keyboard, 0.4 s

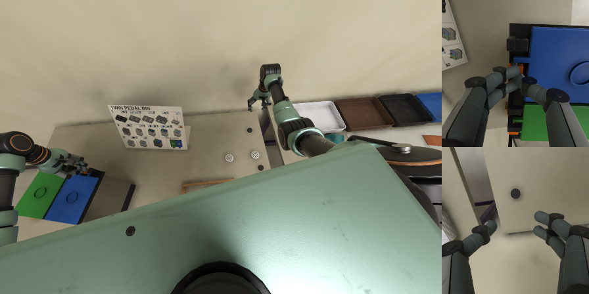R 211 678 556, 0 100 1, -100 0 -1, 51, tips 0 -35 145, 12 34 146, -12 33 146. L -587 600 172, 0 100 0, -15 0 -99, 0, tips 0 4 144, 12 -2 145, -12 -2 145. Base. Camera 922, 0 91 42, 100 0 0

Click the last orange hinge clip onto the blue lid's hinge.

L> f3
